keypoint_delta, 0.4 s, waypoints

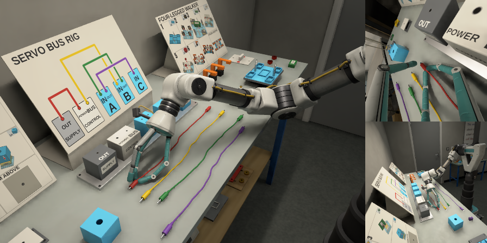R -130 599 576, -40 64 -65, 34 77 55, 22, tips 0 -36 200, 7 3 196, -8 2 196. Base. Camera 610, 0 57 82, 100 1 0

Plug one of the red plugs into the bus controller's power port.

R511423498497526525472497519i492500498m508499498 B500500500
